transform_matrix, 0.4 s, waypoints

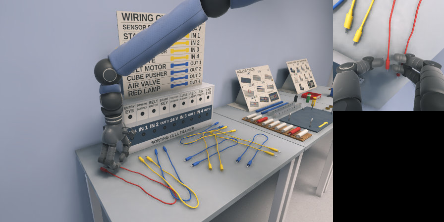R 851 -70 24, 0 1 -100, -23 97 1, 19, tips 0 -21 159, 15 20 160, -15 20 160. Base. Camera 294 329 493, 58 -74 -36, -79 -61 -1
matrix: -0.972 -0.235 -0.005 0.851 -0.235 0.972 0.006 -0.070 0.003 0.007 -1.000 0.024; gripper: 0.019; thumb: 0.000 -0.021 0.159; index: 0.015 0.020 0.160; middle: -0.015 0.020 0.160
base: 0.000 0.000 0.000

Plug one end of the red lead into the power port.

matrix: -0.973 -0.231 0.001 0.849 -0.231 0.973 -0.004 -0.071 0.000 -0.004 -1.000 0.002; gripper: 0.012; thumb: 0.000 -0.019 0.158; index: 0.015 0.016 0.159; middle: -0.015 0.016 0.159
